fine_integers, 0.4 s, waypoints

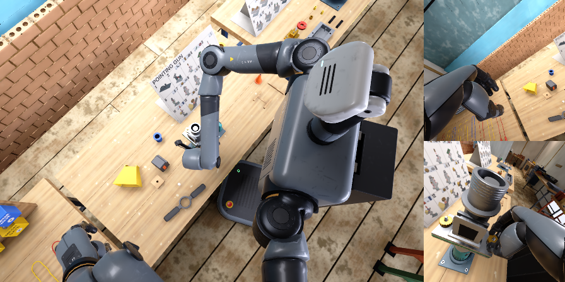R 347 -51 189, 16 -10 -98, -50 -86 1, 15, tips 16 31 123, 25 62 125, 6 63 124, -14 42 56. L 470 369 659, 0 0 -100, -94 34 0, 32, tips 17 -23 124, 26 -71 125, 6 -71 124, -13 -40 66. Base. Camera 229 252 1302, 8 -28 -96, -96 -28 0
34658,-5135,18923,29681,-8019,2799,1515,1627,3081,12334,2487,6214,12477,560,6277,12415,-1352,4234,5628,47045,36851,65935,-18028,25727,-39,3152,1702,-2303,12370,2574,-7137,12496,560,-7072,12438,-1310,-4017,6637,0,0,0

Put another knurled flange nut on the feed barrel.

34606,-5270,18728,27962,-12264,2493,1526,1693,2948,12349,2484,6287,12492,560,6352,12406,-1354,4157,5622,47061,36844,65927,-18028,25728,-36,3147,1695,-2313,12370,2560,-7191,12494,560,-7066,12441,-1317,-4016,6647,-4,2,3
